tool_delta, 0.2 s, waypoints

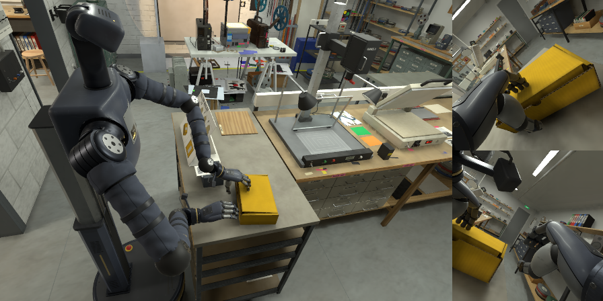R 86 865 647, 77 60 21, 60 -80 5, 36, tips 15 22 124, 21 72 125, 4 73 125, -12 73 122, -27 75 110. L 130 916 822, 32 95 2, -95 32 -5, 79, tips 15 0 125, 21 -93 125, 4 -95 125, -12 -94 121, -27 -93 108. Base. Camera 1860, 5 63 77, 100 -8 0

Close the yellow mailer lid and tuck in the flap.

R500500500500500500499t500500500i500500500m500501501r500500500l500500500 L500502505499500500498t500499500i500500500m500503500r500500500l500499500 B500500500
